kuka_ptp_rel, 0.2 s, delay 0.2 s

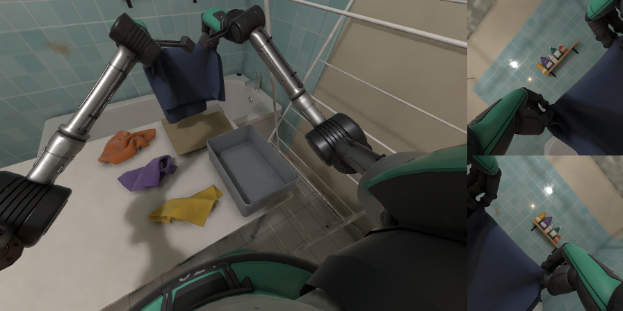R joints 57 26 -29 86 24 -50 10, 720 -173 368, 63 2 -77, 74 27 61, 0, tips 14 41 123, 21 54 126, 4 53 128, -13 47 122, -27 49 109. L joints 64 9 -48 85 -10 -76 45, 681 38 365, 60 18 -78, -80 1 -60, 0, tips 27 -52 119, 26 -66 126, 6 -42 121, -12 -51 121, -28 -52 109. Torso joints 315. Base. Head -20 49. Camera 99 -27 564, 57 -23 -79, -34 -94 2

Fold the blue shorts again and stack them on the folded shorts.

R: PTP_REL {A1 0.21, A2 -0.38, A3 -0.08, A4 -0.74, A5 -0.19, A6 0.65, A7 -0.08}
L: PTP_REL {A1 0.12, A2 -0.01, A3 -0.05, A4 -0.58, A5 -0.20, A6 0.62, A7 0.07}
